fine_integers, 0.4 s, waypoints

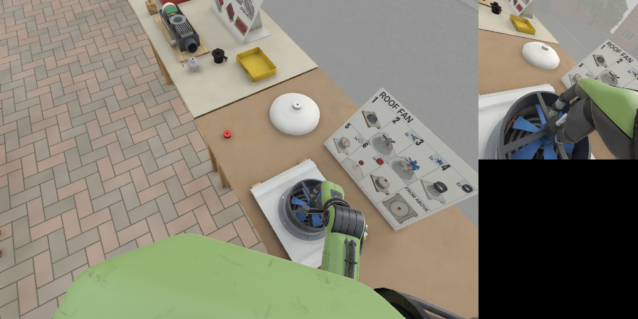R 388 -163 154, 2 9 -100, 99 -15 0, 7, tips 1 30 125, 27 61 126, 7 44 71, -10 41 62. Base. Camera 111 16 867, 44 12 -89, 26 -96 0
38781,-16273,15427,-23372,-20110,-1065,697,124,3010,12509,2747,6052,12614,677,4362,7092,-989,4108,6226,0,0,0

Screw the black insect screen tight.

38727,-16274,15431,-23378,-20090,-1032,0,895,4292,12263,2343,4946,12150,676,4358,7097,-987,4107,6236,-2,0,5
